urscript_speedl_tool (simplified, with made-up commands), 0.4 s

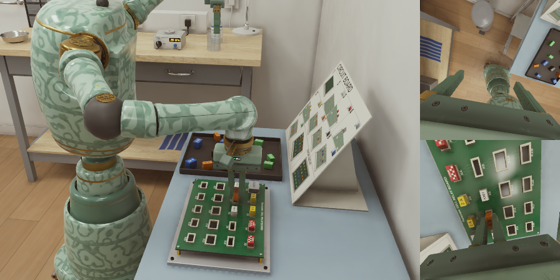R 67 592 824, 0 100 0, -99 0 14, 12. L 27 337 1475, 0 100 0, -4 0 -100, 110. Base. Camera 654, 0 48 88, 100 0 0

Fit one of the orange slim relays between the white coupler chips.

right: speedl(in_tool([0.003, 0.002, 0.008, 0.00, 0.00, 0.00]), a=5)
right: rq_move(255)
left: speedl(in_tool([0.000, 0.000, 0.000, 0.00, 0.00, 0.00]), a=5)
left: rq_move(0)
set_base([0.000, 0.000, 0.000])
